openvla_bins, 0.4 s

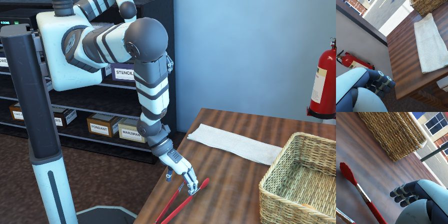R 39 213 897, 3 89 46, 84 23 -50, 74, tips 13 -4 105, 18 83 106, 4 83 105, -11 83 102. L -32 -173 1269, 4 89 46, -100 3 2, 61, tips 12 -2 104, 18 -76 105, 3 -76 105, -10 -76 102. Camera 673, -4 -89 -46

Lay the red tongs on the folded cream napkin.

130 154 143 128 128 128 230 128 128 128 128 127 128 128 128 128 128 128 128 128 128 128 128 128 128 195 128 128 128 128 128 128 128 128 128 128 128 128
